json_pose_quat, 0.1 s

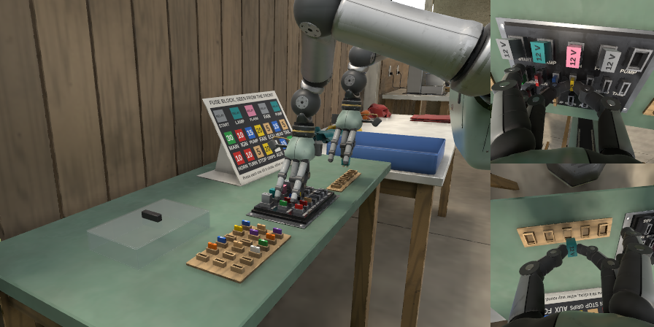R 391 -238 85, 2 12 -99, 18 98 12, 9, tips 0 -15 144, 23 80 145, 0 12 146, -23 82 144. L 482 16 42, 3 12 -99, -17 -98 -12, 0, tips 0 9 144, 23 -78 145, 0 -8 145, -23 -83 144. Base. Camera 262 951 373, 36 -90 -26, -93 -37 -1
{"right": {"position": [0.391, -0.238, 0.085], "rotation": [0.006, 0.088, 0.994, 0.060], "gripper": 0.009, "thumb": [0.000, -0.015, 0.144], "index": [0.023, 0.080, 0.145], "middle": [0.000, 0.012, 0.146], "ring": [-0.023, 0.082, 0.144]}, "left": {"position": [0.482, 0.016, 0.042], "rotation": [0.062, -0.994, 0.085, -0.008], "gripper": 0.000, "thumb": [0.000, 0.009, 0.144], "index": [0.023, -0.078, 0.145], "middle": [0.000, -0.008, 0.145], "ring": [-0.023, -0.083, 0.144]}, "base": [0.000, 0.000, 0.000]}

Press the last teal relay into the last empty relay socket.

{"right": {"position": [0.403, -0.223, 0.096], "rotation": [0.012, 0.088, 0.994, 0.058], "gripper": 0.000, "thumb": [0.000, 0.007, 0.133], "index": [0.023, 0.079, 0.145], "middle": [0.000, -0.021, 0.127], "ring": [-0.023, 0.079, 0.144]}, "left": {"position": [0.483, 0.016, 0.042], "rotation": [0.061, -0.994, 0.086, -0.008], "thumb": [0.000, 0.009, 0.143], "index": [0.023, -0.077, 0.145], "middle": [0.000, -0.009, 0.145], "ring": [-0.023, -0.085, 0.143]}}
